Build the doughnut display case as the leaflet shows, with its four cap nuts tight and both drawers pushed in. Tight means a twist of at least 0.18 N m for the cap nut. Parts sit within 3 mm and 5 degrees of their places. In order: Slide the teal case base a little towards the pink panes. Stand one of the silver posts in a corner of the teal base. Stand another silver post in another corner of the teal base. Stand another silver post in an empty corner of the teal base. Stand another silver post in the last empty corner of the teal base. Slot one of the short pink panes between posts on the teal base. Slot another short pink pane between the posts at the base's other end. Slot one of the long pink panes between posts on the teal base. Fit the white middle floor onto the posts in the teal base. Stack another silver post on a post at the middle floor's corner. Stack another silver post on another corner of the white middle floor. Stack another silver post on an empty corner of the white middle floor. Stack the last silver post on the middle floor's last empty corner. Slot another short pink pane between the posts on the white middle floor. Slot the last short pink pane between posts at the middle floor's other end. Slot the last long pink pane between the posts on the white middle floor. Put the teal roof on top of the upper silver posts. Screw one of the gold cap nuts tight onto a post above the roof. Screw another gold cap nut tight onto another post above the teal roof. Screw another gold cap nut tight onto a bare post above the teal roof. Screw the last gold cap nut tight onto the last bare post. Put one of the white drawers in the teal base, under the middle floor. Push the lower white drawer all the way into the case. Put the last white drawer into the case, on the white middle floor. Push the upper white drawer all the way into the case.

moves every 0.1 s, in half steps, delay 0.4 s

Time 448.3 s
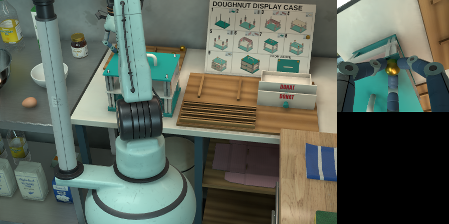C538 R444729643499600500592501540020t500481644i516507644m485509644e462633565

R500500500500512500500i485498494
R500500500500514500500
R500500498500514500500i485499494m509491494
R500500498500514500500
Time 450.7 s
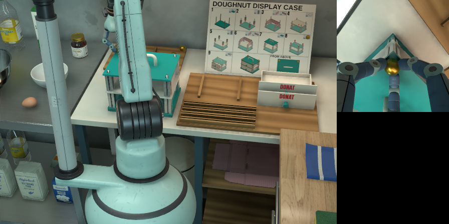C538 R444729643500600500600500508019t500481645i515509645m488510644e462633565

R496500498500506500500t501508496i487495493m503485494
R496500500500506500500
R496500500500506500500
R498498498500506500500
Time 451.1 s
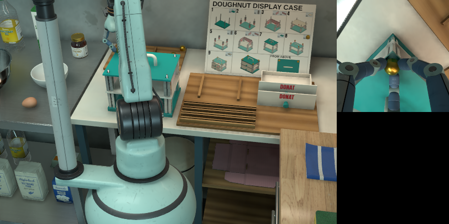C538 R444729643499600500600501505019t500481645i515509645m487510644e463633565

hold
R496498500500506500500
hold
R496498498500506500500
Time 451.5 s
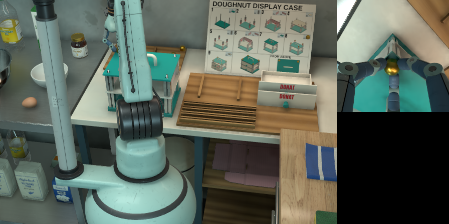C538 R444729643499600500600501501019t500480645i515508644m487510644e463633565

R496500498500506500500
R496498500500506500500
R496498500500506500500
R496500500502506500500
